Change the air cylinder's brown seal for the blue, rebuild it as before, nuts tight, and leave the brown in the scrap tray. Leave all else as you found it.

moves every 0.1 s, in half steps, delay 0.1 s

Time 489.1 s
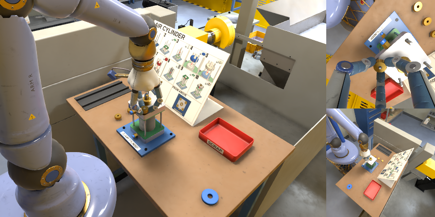C539 R489622393500600500556500583020t500481646i514508645m484510645e444523336

R502498500500486500500t500520489i477487484m524484483
R502498500500450500500t500519490i477487485m523485484
R502498500500420500500i478488485
R502498500500408500500i478488486m523485485
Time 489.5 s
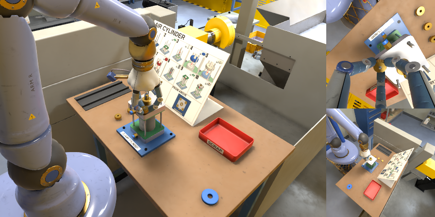C539 R489622393500600500534500594020t500481645i514508645m484510645e445523336

R502498500500404500500
R502500500500408500500
R502500500500424500500
R502500500500458500500
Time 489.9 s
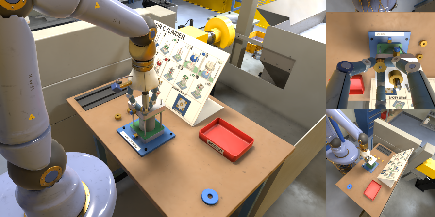C539 R489622393500600500467500594020t500481645i515508645m485510645e445523336

Rt500519491m521485486
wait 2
Rt500511495i486493493m513490493
Rt500502499i497499499m502498499
Rt500499500i501500500m499500500
Rt500499500i501501500m499501500
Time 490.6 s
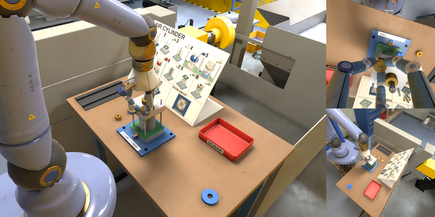C539 R489622393500600500456500590023t500480646i517509646m483511646e445523336

Rt500498500i501501500m499501500
Rt500498500i501501500m498501500
Rt500497499i502501499m497501499
Rm498501500
Rt500499500
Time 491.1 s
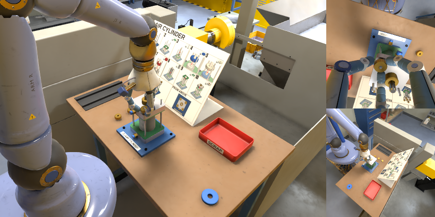C539 R489622393500600500456500590029t500476645i519510645m481512645e445523336

Rt500499501i502502501m498501501
R500498500500514500500t500499501i503502501m498500501
R500498500500550500500
R498500500500580500500t500499500m498500500
R498500500500592500500
